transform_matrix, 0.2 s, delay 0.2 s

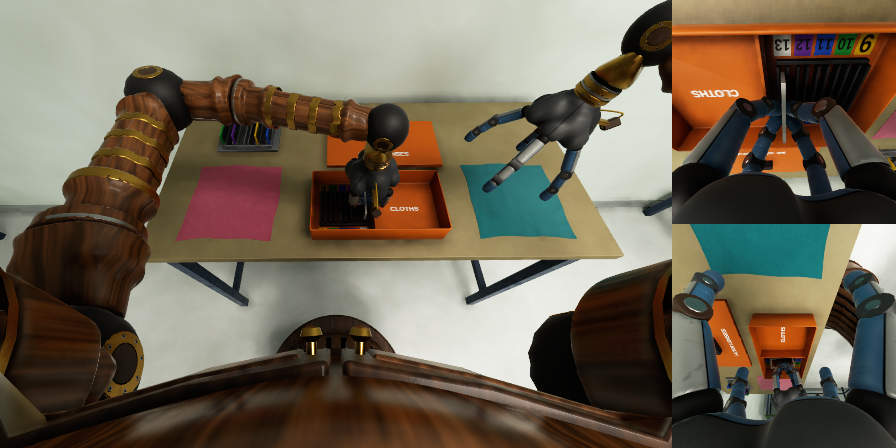R 520 -418 1060, 0 22 -97, -71 68 16, 195, tips 0 -110 179, 109 0 179, 0 109 179, -109 0 179. L 518 -87 927, 15 3 -99, -70 71 -9, 10, tips 0 15 179, 15 -1 178, 1 -15 179, -14 1 179. Base. Head 0 61. Camera 101 -4 1525, 48 0 -88, 0 -100 0
right matrix: -0.700 -0.714 -0.003 0.520 -0.696 0.682 0.224 -0.418 -0.158 0.159 -0.975 1.060; gripper: 0.195; thumb: 0.000 -0.110 0.179; index: 0.109 0.000 0.179; middle: 0.000 0.109 0.179; ring: -0.109 0.000 0.179
left matrix: -0.700 -0.697 0.154 0.518 -0.702 0.712 0.028 -0.087 -0.129 -0.088 -0.988 0.927; gripper: 0.010; thumb: 0.000 0.015 0.179; index: 0.015 -0.001 0.178; middle: 0.001 -0.015 0.179; ring: -0.014 0.001 0.179
base: 0.000 0.000 0.000
head: -0.001 1.066

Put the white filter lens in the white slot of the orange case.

right matrix: -0.700 -0.714 -0.003 0.520 -0.696 0.682 0.224 -0.417 -0.158 0.159 -0.975 1.060
left matrix: -0.698 -0.699 0.157 0.508 -0.703 0.710 0.031 -0.086 -0.133 -0.089 -0.987 0.917; gripper: 0.000; thumb: 0.000 0.012 0.177; index: 0.012 0.002 0.176; middle: -0.002 -0.010 0.176; ring: -0.011 -0.002 0.177
